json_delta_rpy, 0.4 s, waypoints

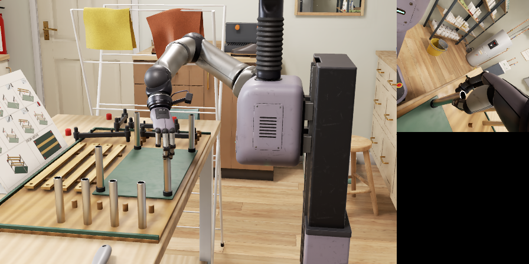R 295 82 129, 2 2 -100, -34 94 2, 11, tips 12 27 105, 20 50 105, 5 51 106, -8 36 47. Base. Camera 15 1358 556, 15 -95 -27, -99 -16 0

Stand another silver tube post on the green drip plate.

{"arm": {"position": {"x": 0.2, "y": -1.0, "z": 1.7}, "rotation": {"roll": -0.2, "pitch": 0.1, "yaw": 0.0}, "grip": 0.17, "thumb": {"thumb_x": 0.0, "thumb_y": -1.9, "thumb_z": 0.0}, "index": {"index_x": 0.1, "index_y": 1.5, "index_z": -0.1}, "middle": {"middle_x": 0.0, "middle_y": 1.5, "middle_z": -0.2}, "ring": {"ring_x": 0.0, "ring_y": -0.8, "ring_z": 0.7}}, "base": {"forward": -0.1, "left": -0.1, "turn_left": 0.0}}
